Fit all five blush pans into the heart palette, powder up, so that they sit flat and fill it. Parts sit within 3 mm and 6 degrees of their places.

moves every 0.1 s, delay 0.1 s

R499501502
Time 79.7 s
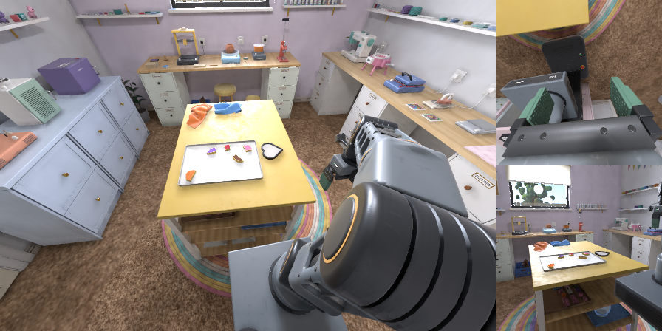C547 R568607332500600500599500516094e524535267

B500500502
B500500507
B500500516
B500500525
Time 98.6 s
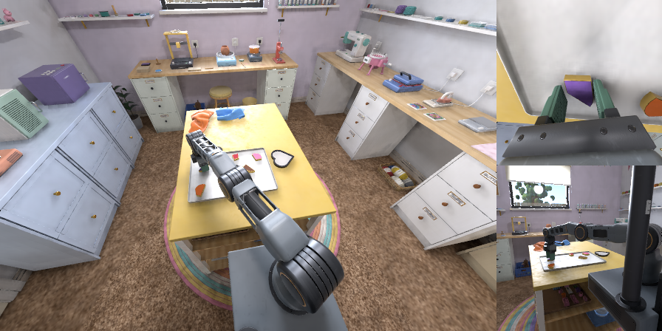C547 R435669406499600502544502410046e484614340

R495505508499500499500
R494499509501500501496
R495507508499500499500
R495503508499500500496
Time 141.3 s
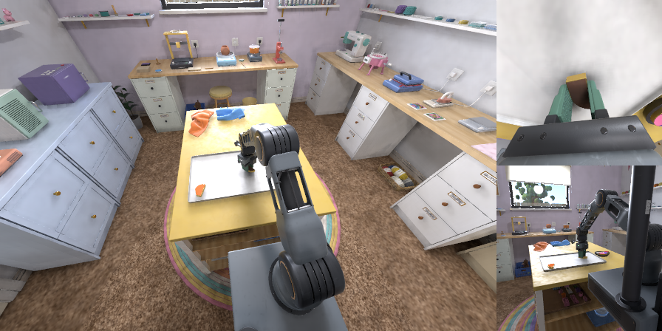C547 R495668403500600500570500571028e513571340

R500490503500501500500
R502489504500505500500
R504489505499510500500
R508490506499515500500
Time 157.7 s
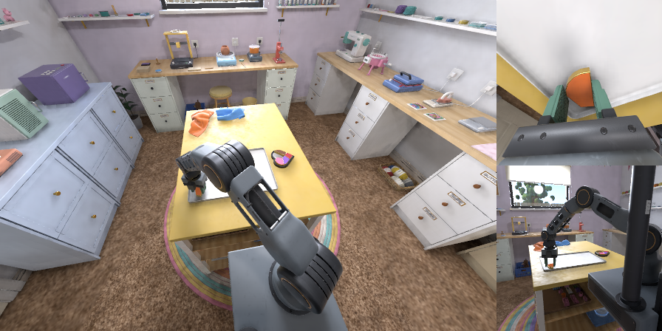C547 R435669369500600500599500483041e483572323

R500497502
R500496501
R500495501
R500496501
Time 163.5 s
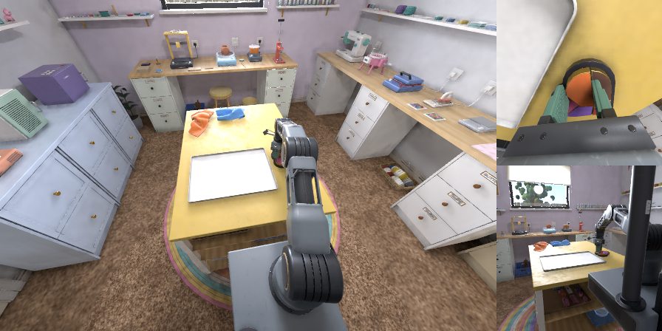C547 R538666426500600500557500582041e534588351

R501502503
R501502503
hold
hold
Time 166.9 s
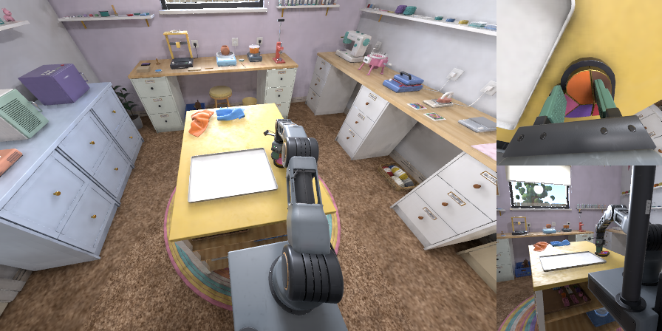C547 R539667426500600500557500582049e534588351

hold
hold
R501498503
R501493502
R500485502
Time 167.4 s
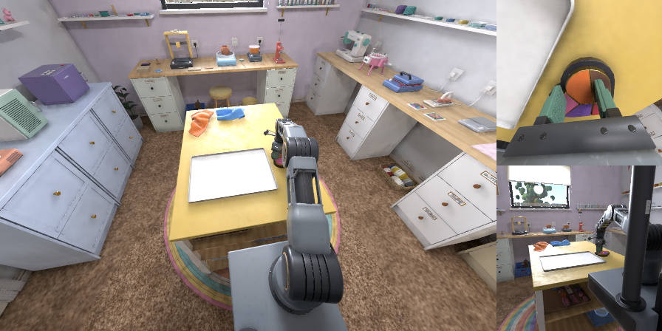C547 R539666426500600500557500582049e534588351

R500479502499500500540
R503471500499500500540
R507465497500500500540
R513465492500500500540
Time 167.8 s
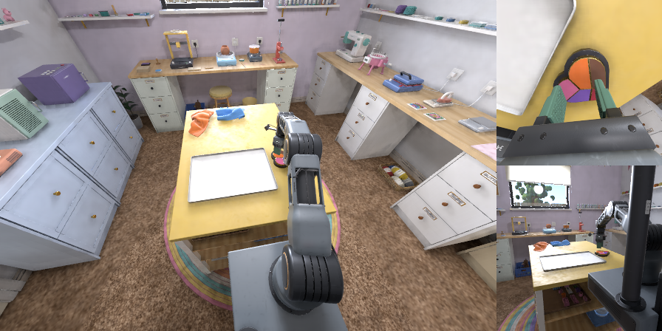C547 R540655425500600500558500582049e534583349

R519469489500500500540
R524474485499500500532
R526479482
R529484479
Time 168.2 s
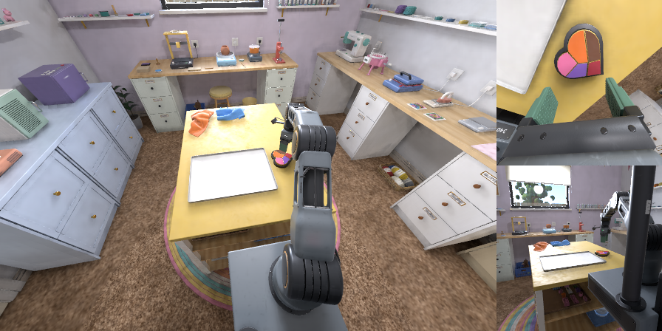C547 R548642419500600500557500582085e537572343

R530487478
R530490477
R530493477
R530495477
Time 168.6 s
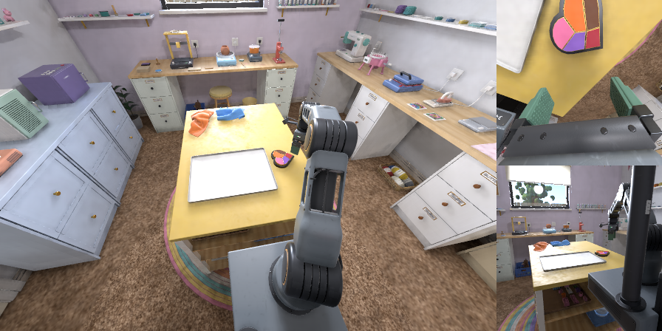C547 R561637408500600500557500582094e542562335

R530495476
R531496476
R533498476
R529500480
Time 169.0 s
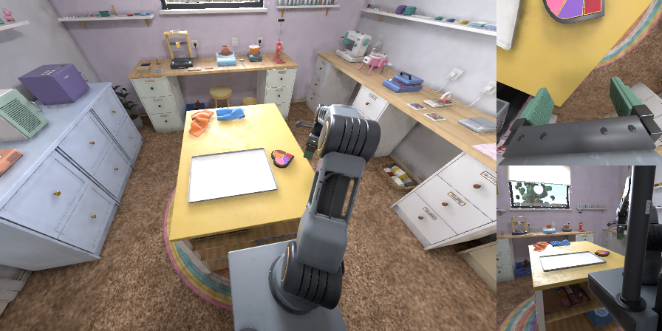C547 R573634398500600500557500582094e547556328

R522500485
R515501491
R511501495
hold
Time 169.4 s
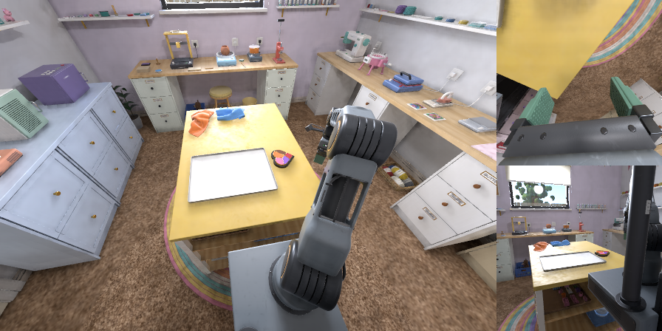C547 R582634391500600500557500582094e550554323

hold
R500501502
hold
hold
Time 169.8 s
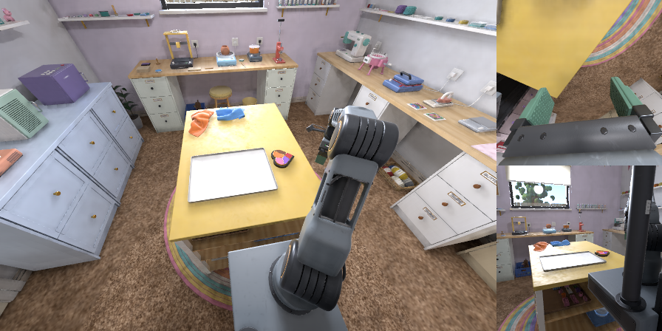C547 R583634391500600500557500582094e550553323

hold
hold
hold
hold
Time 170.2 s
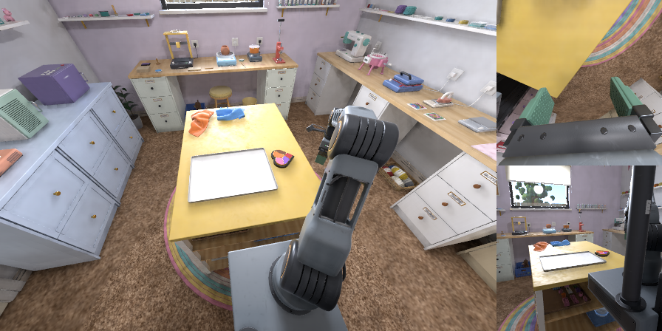C547 R583634391500600500557500582094e550553323

done
